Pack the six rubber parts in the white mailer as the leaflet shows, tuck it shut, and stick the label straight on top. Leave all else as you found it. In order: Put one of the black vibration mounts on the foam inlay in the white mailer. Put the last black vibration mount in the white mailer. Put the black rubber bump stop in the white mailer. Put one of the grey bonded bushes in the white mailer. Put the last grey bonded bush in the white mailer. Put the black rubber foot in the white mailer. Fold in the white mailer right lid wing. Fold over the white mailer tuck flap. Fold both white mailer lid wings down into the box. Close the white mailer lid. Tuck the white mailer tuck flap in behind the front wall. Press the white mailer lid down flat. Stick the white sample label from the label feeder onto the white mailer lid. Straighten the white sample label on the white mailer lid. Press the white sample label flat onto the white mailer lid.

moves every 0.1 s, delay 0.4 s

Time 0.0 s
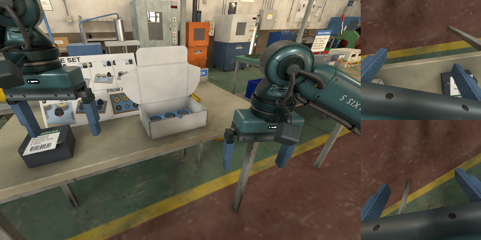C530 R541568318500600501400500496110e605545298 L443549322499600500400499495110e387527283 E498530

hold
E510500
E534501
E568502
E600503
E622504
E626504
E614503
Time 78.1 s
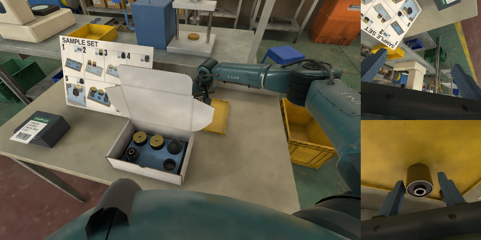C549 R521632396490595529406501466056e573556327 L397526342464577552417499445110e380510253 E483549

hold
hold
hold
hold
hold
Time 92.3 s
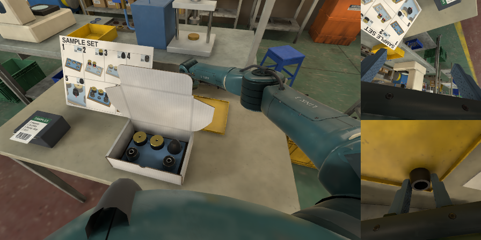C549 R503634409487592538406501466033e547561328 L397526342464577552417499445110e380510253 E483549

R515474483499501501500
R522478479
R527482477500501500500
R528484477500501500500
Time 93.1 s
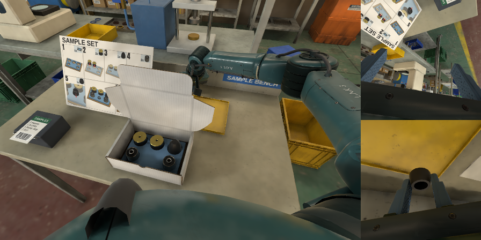C549 R513618398488592538405501468033e576550328 L397526342464577552417499445110e380510253 E483549

R528485475500502500500
R526485473
R523487470499502500500
R521487468499502500500
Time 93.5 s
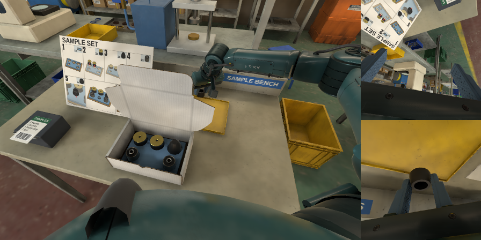C549 R527611386488592538405500470033e592545321 L397526342464578552417499445110e380510253 E483549

R518487466499502500500
R518487466500502499500
R517487465500503499500
R515487464499503500500
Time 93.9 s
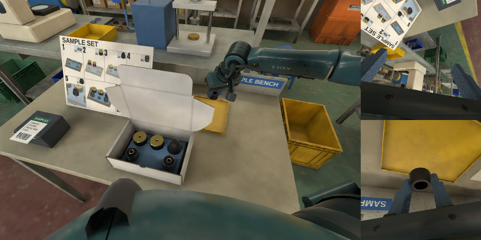C549 R537605374489592538404500473033e605542313 L397526342464578552417499445110e380510253 E483549

R512487464499503500500
R507489464500504500500
R499491464500506500500
R491494464499508500500
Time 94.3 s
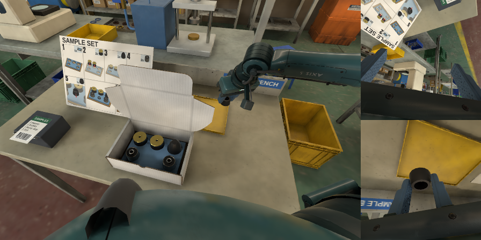C549 R544599359491592539403500476033e614540303 L397526342464578552417499445110e380510253 E483549

R486497465499510500500
R482499466500510500500e486498518
R476502471500510500500
R470505478500509500500
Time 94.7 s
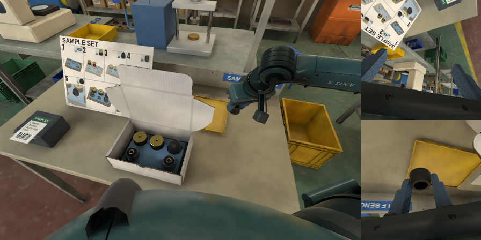C549 R545595345493592539401500483033e618539298 L397526342464577552417499445110e380510253 E483549

R465509484499509500500
R463511488499508500500
R462511491500508500500
R462511492500508500500
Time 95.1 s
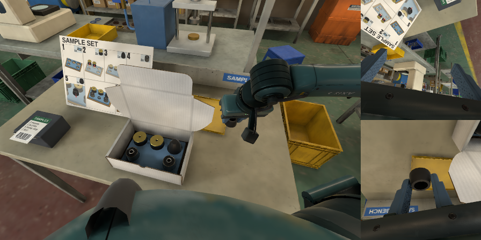C549 R536595332499592540400500498033e609539309 L397526342464577552417499445110e380510253 E483549

R463510492500507501500
R463511492500506501500
R462511494500505500500
R461511496500504500500
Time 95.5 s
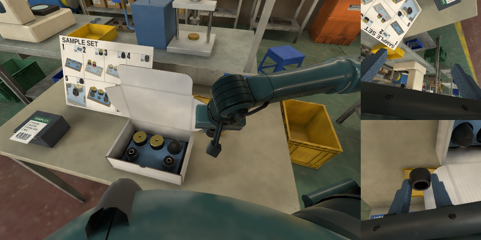C549 R519600327505592539401501511033e589544323 L397526342464577552417499444110e380510253 E483549

R461510498500503500500
R461510498500503501500
R461510498500503501500
R462511498500503500500
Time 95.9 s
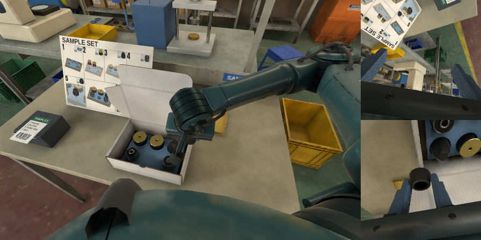C549 R505604324508592539402501519033e569549330 L397526342464577552417499444110e380510253 E483549

R466515499500502500500
R471520499
R479526498500501501500
R486529497
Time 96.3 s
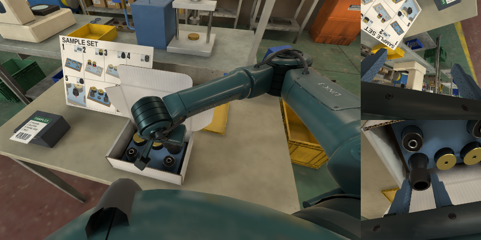C549 R488608324510592538403500523033e551552330 L397526342464577552417499444110e380510253 E483549

R492525498
R495519498
R497510499
hold
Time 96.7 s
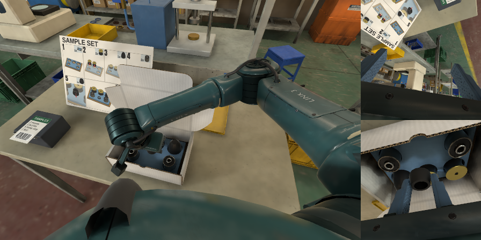C549 R477618323511592538403501526033e541558328 L397526342464577552417499444110e380510253 E483549

R500500500
hold
hold
R501501501
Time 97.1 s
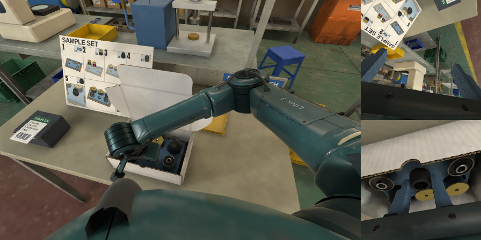C549 R475625322510592538403500526033e539561327 L397526342464577552417499445110e380510253 E483549

R502503501
R502505501
R501505501
R501504501
R500503500
R500503500
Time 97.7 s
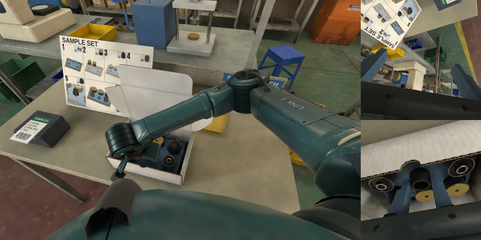C549 R476625322510592538403500526033e540561327 L397526342464577552417499445110e380510253 E483549

hold
R500502500
R500502500
R500502499
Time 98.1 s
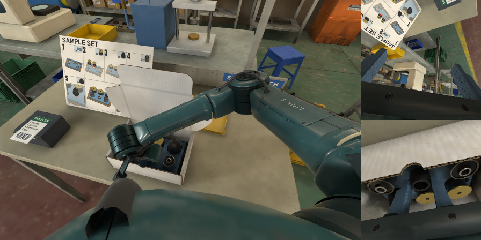C549 R476627323510592538403500526033e540562327 L397526342464577552417499445110e380510253 E483549

R500502499
hold
R500501500
R500502500
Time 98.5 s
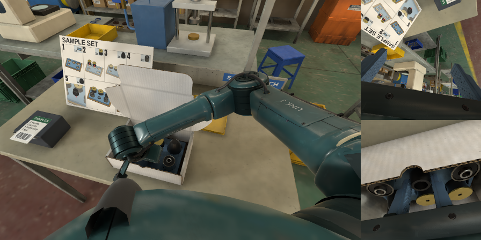C549 R476628323510592538403500526033e540562327 L397526342464577552417499445110e380510253 E483549

hold
R500502500
hold
R500501500
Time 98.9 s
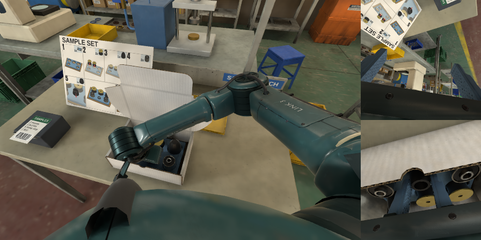C549 R476629323510592538403500526033e540562327 L397526342464577552417499445110e380510253 E483549

hold
hold
R500501500
R500502500
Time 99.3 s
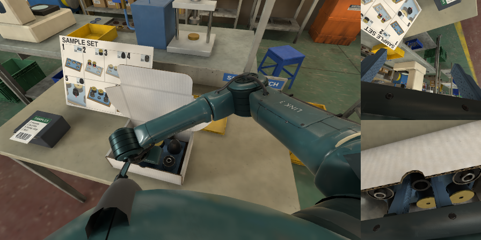C549 R476629323510592538403500526033e540563326 L397526342464577552417499445110e380510253 E483549

R500503500
R500504500
hold
R500502501500500500500
hold
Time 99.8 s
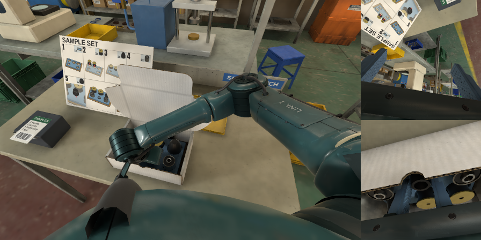C549 R476630323510592538403500526033e540563326 L397526342464577552417499445110e380510253 E483549

hold
hold
hold
R500502501
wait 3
R500500500500500500514
R500500500500500500509
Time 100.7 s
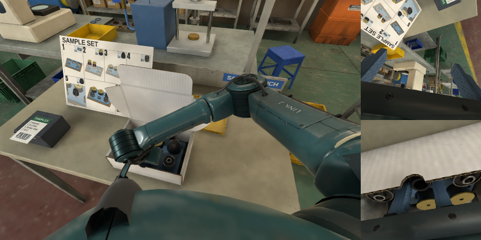C549 R476630323510592538403500526033e539563326 L397526342464577552417499445110e380510253 E483549

hold
hold
R500497501
R500491501
R501482501
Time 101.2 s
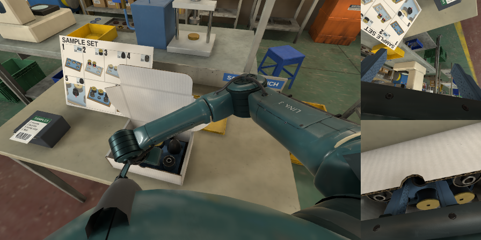C549 R476630322510592538403500526042e539563326 L397526342464578552417499445110e380510253 E483549

R501474499500500500504
R503469500500499500500
R508467502500498500500
R515468503500496500500
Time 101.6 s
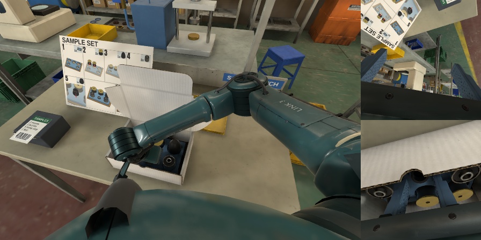C549 R476626323510592538403500525042e540561327 L397526342464577552417499445110e380510253 E483549

R521471504501494499500
R526473505501493499500
R527473506501492500500
R527473506500492500503
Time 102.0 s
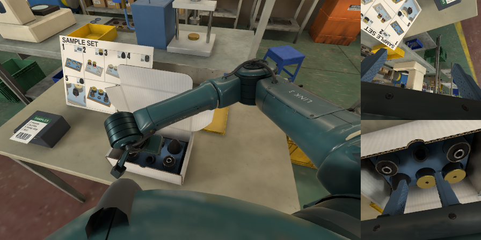C549 R479613323509592539403500522046e544554330 L397526342464577552417499445110e380510253 E483549

R527474506501491499500
R526476506502490499497
R524479507502488500500
R522481508502487500500
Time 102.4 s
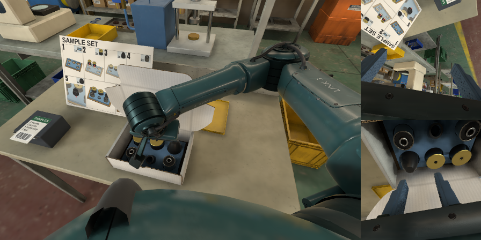C549 R490601325504591541401500511047e558546331 L397526342464577552417499445110e380510253 E483549

R522482508503486500500
R523482507503485501500
R523482507503485501500
R522483507503486500500
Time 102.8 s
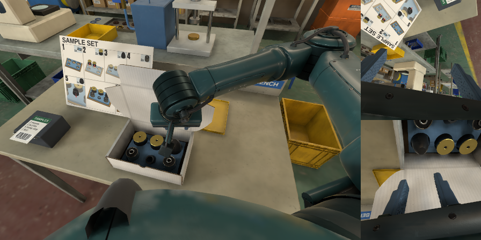C549 R501592328497590543400500494044e573539329 L397526342464577552417499445110e380510253 E483549

R521484507504486500500
R519487507504485501500
R516492508504485502500
R513496508503485502500
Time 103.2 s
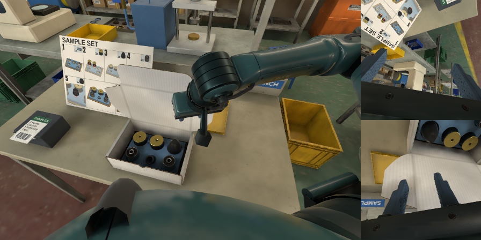C549 R510584331486588546404499472044e591536322 L397526342464577552417499445110e380510253 E483549

R511499508503485502500
R510501508504486502500
R509502507504487502500
R508502505503489502500
